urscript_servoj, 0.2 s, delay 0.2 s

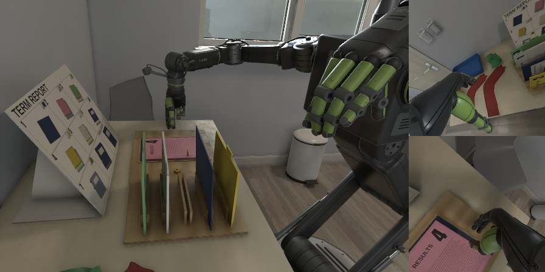R joints 70 68 -74 93 -98 88 -54, 472 -379 54, 14 58 -80, -17 -79 -60, 20, tips 15 30 125, 24 64 125, 6 65 125, -10 40 65, -21 39 59. L joints 88 60 -42 112 77 -108 42, 443 297 342, 0 0 -100, -100 0 0, 96, tips 15 12 123, 21 -106 124, 4 -106 125, -13 -107 122, -28 -104 102. Torso joints 330. Base. Camera 760 540 466, -38 -82 -43, -92 39 6
servoj([1.2241, 1.1860, -1.2883, 1.6162, -1.7147, 1.5300, -0.9376]) # right
rq_move(202) # right
set_thumb([0.015, 0.030, 0.125]) # right
set_index([0.024, 0.064, 0.125]) # right
set_middle([0.006, 0.065, 0.125]) # right
set_ring([-0.010, 0.040, 0.065]) # right
set_little([-0.021, 0.039, 0.059]) # right
servoj([1.5328, 1.0421, -0.7415, 1.9538, 1.3390, -1.8838, 0.7370]) # left
rq_move(0) # left
set_thumb([0.015, 0.012, 0.123]) # left
set_index([0.021, -0.106, 0.124]) # left
set_middle([0.004, -0.106, 0.125]) # left
set_ring([-0.013, -0.107, 0.122]) # left
set_little([-0.028, -0.104, 0.102]) # left
set_torso([0.330])
set_base([0.000, 0.000, 0.0000])

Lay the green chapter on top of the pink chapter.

servoj([1.3744, 1.1293, -1.2525, 1.6965, -1.7948, 1.6986, -1.1198]) # right
rq_move(201) # right
set_thumb([0.015, 0.029, 0.125]) # right
set_index([0.024, 0.065, 0.125]) # right
set_ring([-0.010, 0.040, 0.066]) # right
set_base([0.000, 0.000, 0.0002])
